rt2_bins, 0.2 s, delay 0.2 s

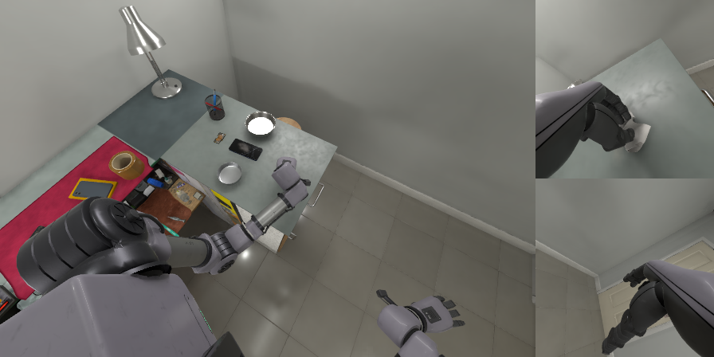R 535 -364 217, 26 -48 -84, 89 -21 40, 96, tips 15 -12 123, 26 105 124, 5 106 125, -16 106 122, -40 102 103. L 518 291 215, 1 1 -100, -77 -64 -1, 15, tips 16 -33 123, 22 -63 125, 5 -64 124, -12 -41 60, -27 -39 54. Base. Camera 199 48 967, 28 34 -90, 78 -63 0

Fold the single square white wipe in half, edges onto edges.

0 128 128 128 128 128 128 0 128 128 128 128 128 128 128 128 128 128 128 128 128 128 128 128 128 128 128 128 128 255 128 126 128 128 129 128 128 129 128 128 128 127 128 128 127 128 128 128
